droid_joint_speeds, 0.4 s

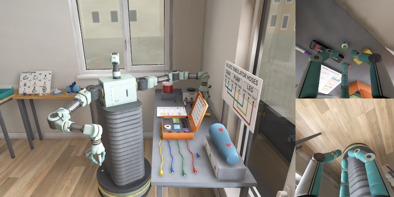R joints 69 57 -84 109 -135 101 22, 445 -302 -16, 0 0 -100, -100 -1 0, 21, tips 0 -18 147, 16 9 147, -16 10 147. L joints 80 100 -79 57 -125 112 -43, 194 794 118, 0 0 -100, 80 59 0, 36, tips 0 26 146, 22 -13 146, -22 -13 146. Torso joints 291. Base. Camera 1556 -477 828, -84 41 -35, 45 89 -3

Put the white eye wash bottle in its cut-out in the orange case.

[0.00, 0.00, 0.00, 0.00, 0.00, 0.00, 0.00, 0.85, 0.000, 0.000, 0.000, 0.000, 0.000, 0.000, 0.000, 0.000, 0.000, 0.06, -0.01, -0.54, 0.02, 0.52, -0.56, 0.27, 0.78, 0.000, -0.002, 0.001, -0.002, 0.002, 0.001, 0.001, 0.000, 0.002, 0.000, 0.000, 0.000, 0.000]
